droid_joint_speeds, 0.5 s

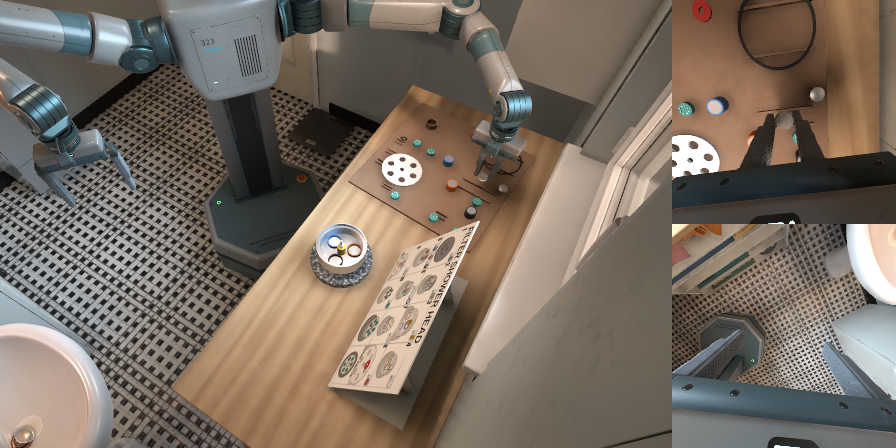R joints -16 125 19 122 -60 73 -142, 447 -404 251, 0 0 -100, 0 -100 0, 128. L joints 96 66 -102 77 -86 84 -46, 610 589 73, -1 1 -100, 84 55 -1, 29. Torso joints 680. Base. Camera 1245 -96 1088, -52 18 -84, 35 94 -1

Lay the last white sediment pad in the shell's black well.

[0.00, 0.00, 0.00, 0.00, 0.00, 0.00, 0.00, 0.00, 0.01, -0.03, 0.01, 0.06, 0.00, 0.01, 0.09, 0.85, 0.000, 0.000, 0.000, 0.000]
